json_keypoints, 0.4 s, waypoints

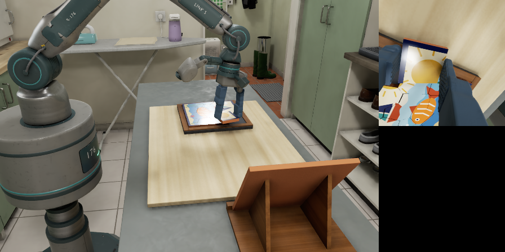R 605 43 935, -17 -11 -98, -88 -43 20, 57. Base. Camera 627 -900 1355, -12 89 -44, 99 12 -2
{"arm": {"points": [625.3, 55.7, 1052.3, 638.7, 59.6, 927.1, 571.2, 26.4, 942.3]}, "base": [0.0, 0.0, 0.000]}

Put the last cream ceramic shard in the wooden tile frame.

{"arm": {"points": [660.3, 105.2, 1045.0, 672.9, 107.8, 920.4, 604.4, 91.4, 933.8]}, "base": [-0.1, 0.4, 0.000]}
